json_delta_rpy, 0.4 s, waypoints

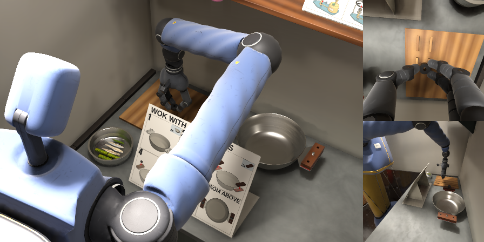R 819 71 104, 0 0 -100, 13 99 0, 18, tips 0 -20 177, 15 19 178, -15 20 178. Base. Camera -450 -597 1549, 61 31 -73, 44 -90 -1

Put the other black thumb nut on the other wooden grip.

{"arm": {"position": {"x": 26.4, "y": -153.3, "z": 46.7}, "rotation": {"roll": -0.1, "pitch": 0.2, "yaw": 0.0}, "grip": 0.02, "thumb": {"thumb_x": 0.0, "thumb_y": 5.8, "thumb_z": -2.0}, "index": {"index_x": 0.0, "index_y": -3.5, "index_z": -1.2}, "middle": {"middle_x": 0.0, "middle_y": -5.0, "middle_z": -1.3}}, "base": {"forward": 0.1, "left": 0.1, "turn_left": 0.0}}
